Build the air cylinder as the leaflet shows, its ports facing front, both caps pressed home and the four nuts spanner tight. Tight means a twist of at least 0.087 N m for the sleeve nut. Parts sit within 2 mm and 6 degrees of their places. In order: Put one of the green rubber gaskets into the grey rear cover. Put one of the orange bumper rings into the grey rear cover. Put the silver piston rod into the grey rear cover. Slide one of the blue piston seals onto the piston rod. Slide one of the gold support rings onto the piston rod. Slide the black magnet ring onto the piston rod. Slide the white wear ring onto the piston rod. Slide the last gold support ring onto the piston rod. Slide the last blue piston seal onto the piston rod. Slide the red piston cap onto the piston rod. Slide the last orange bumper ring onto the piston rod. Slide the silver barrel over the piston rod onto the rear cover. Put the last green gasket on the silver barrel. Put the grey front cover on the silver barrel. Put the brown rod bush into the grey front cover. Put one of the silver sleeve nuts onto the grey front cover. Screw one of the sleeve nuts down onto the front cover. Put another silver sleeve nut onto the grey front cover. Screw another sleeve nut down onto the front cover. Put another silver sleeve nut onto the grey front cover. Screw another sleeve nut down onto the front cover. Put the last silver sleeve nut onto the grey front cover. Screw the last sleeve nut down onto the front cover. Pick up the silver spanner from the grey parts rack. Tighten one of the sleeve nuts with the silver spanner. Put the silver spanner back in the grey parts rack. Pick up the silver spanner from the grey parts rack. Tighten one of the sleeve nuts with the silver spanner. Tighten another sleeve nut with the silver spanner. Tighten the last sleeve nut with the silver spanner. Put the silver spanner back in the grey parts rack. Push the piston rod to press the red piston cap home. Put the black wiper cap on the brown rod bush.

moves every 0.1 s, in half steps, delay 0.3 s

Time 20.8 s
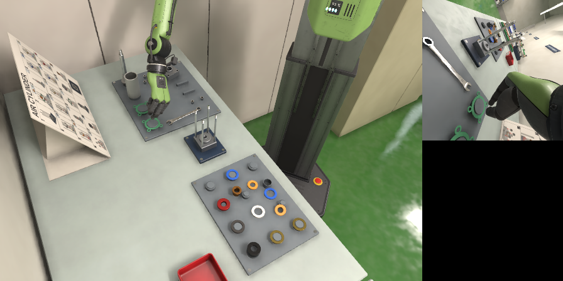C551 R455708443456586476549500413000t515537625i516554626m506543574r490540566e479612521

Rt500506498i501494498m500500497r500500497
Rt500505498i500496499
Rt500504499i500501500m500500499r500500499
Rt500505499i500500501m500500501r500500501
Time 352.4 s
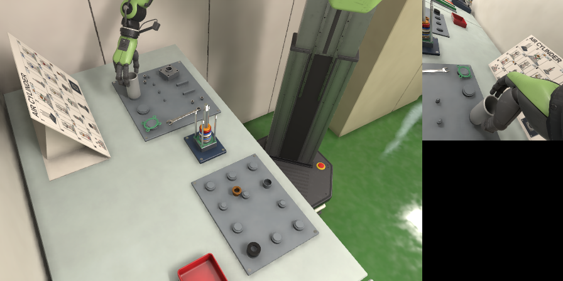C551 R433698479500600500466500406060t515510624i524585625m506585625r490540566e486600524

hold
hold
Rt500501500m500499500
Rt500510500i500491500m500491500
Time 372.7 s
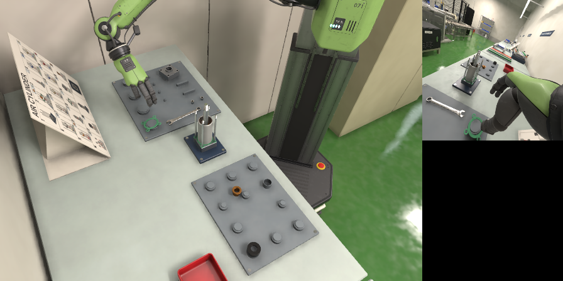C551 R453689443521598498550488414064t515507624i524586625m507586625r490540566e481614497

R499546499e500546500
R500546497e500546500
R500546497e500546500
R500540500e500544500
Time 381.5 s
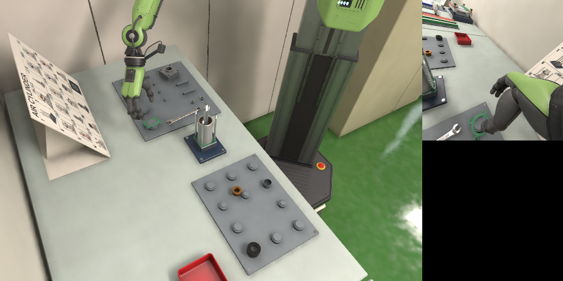C551 R452698439523597497460507409064t515507624i524586625m507587625r490540566e481598501

R505526510502534507500
R505522510500532508500
R505518512499532507500
R506516514499530507500
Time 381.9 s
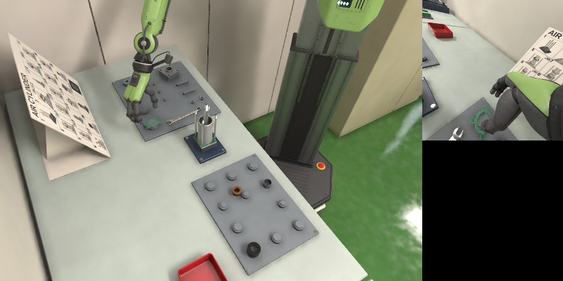C551 R452704440519598494441507419064t515507624i524586625m507587625r490540566e481599501

R506512514499528507500
R506508511499522507500
R503506508499516504500
hold
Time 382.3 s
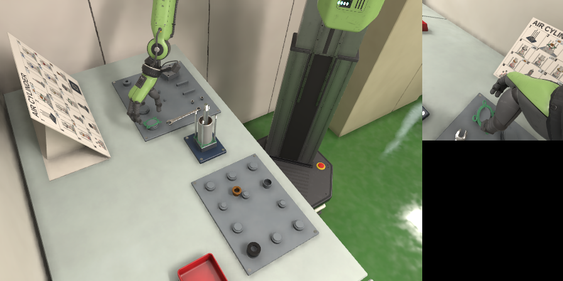C551 R453708442511599490422502437064t515507624i524586625m507587625r490540566e481599501

hold
hold
hold
R501502501
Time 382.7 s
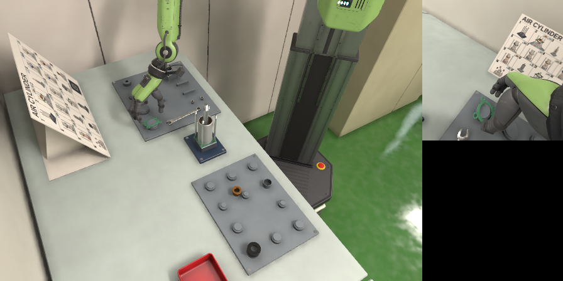C551 R453709444508599488417500445064t515507624i524586625m507587625r490540566e481600500

R501510501e500510500
R500526500e500526500
R500540500e500540497
R499544499e500544497
R500536497e500536497
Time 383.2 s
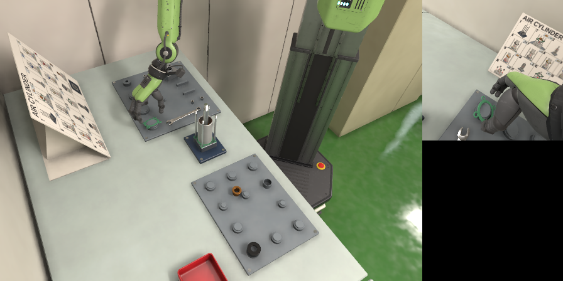C551 R453710444508599488417500445064t515507624i524586625m507587625r490540566e481600500

R501520499e500520500
hold
hold
Rm500500501
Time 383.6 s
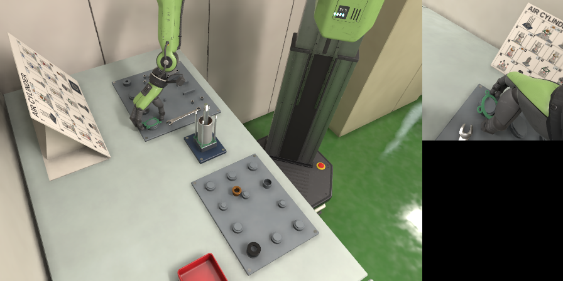C551 R453719444507599488417500445064t515507624i524586625m506586624r490540566e481609500

hold
Rt500503500i500498500m500498501
Rt500505500i500490500m500490501
Rt500505500i500495500
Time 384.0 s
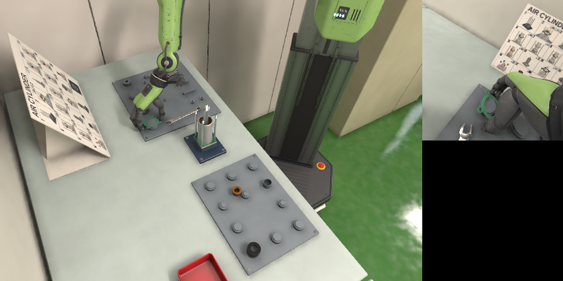C551 R453718444507599488417499445064t515507624i524586625m506586625r490540566e481609500

Rt500505500i500495500m500495500
Rt500504500i500497500m500496500
Rt500504500
Rt500501500i500499500m499500500
Rt500503500i500499500m499499500r500501498
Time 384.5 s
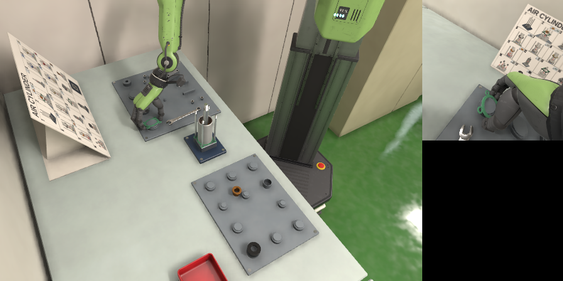C551 R453718444507599488417499445052t515513624i524579626m507580625r490540566e481609500

Rr500500497
Ri500497500r500500497
Rm500498501r500500497
Rt501503500r500501498
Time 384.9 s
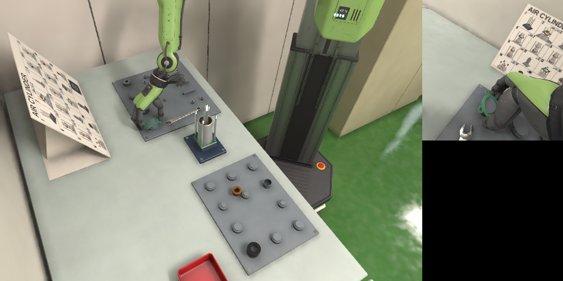C551 R453718444507599488417499445050t515514624i524578626m506580625r490540565e481609500

Rm500497500
hold
R501496501e500492497
R501482501i499497499e500480497
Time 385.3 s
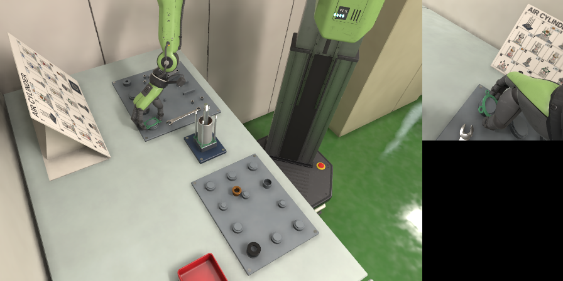C551 R453718444507599488417499445049t515515624i524577626m506579625r490541562e481609500

R501470501e500468497
R501472501e500470500
R501484501t500504499i500498500e500484500
hold
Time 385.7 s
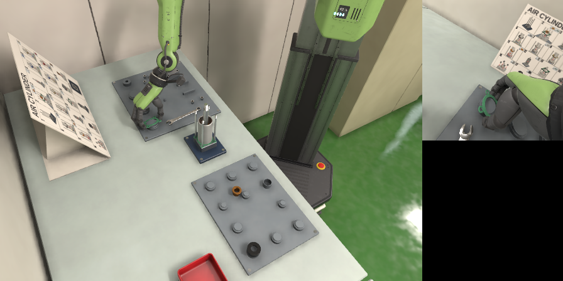C551 R453716444508599488417500445048t515514625i524576625m506578625r490541562e481606500

hold
hold
hold
hold
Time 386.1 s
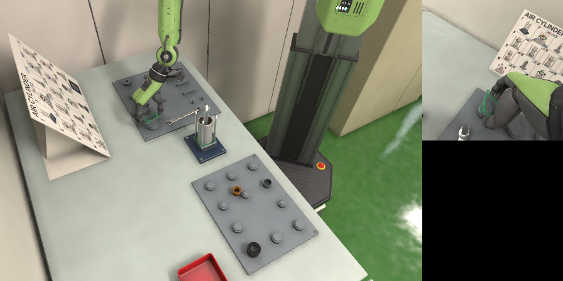C551 R453713444508599488417500445047t515515624i524577625m506578625r490541562e481604500

Rt499503500
Rt499502500i500498500m500499500
Rr500500501
Ri500499500
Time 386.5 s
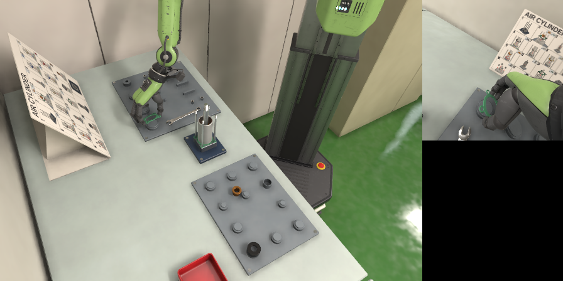C551 R453713444508599488417500445047t515515624i524577625m506578625r490541562e481604500

hold
Rt501502500
R500490500e500490500
R500476500r500500501e500476500
R500458500e500464506
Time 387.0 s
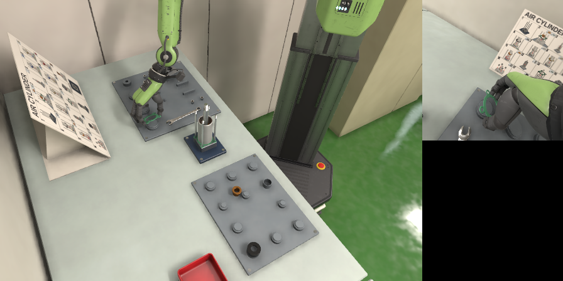C551 R453713444508599488417500445048t514514624i524577625m506578625r490541562e481604500

R501446501e499458513
R501440501e501458514
R501442501t500502500e500456508
R501446501e500456503
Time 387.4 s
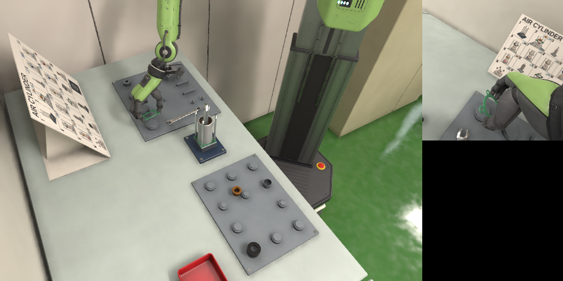C551 R453706444508599488417500445048t515514624i524577625m506578625r490541563e481597501

R503450503e500454497
R503460503e499450486
R501476501e499466483
Re500488492
